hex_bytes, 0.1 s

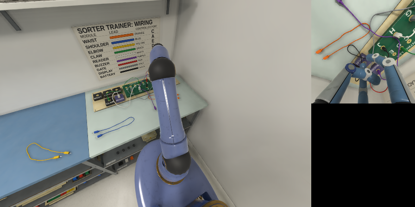R 3 521 659, -5 100 8, -54 -10 84, 26, tips 0 28 103, 15 9 147, -15 8 147. Base. Camera 653, 0 77 64, 100 0 0

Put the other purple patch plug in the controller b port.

8767958088EF801822D29800800800800800800800800800800800800
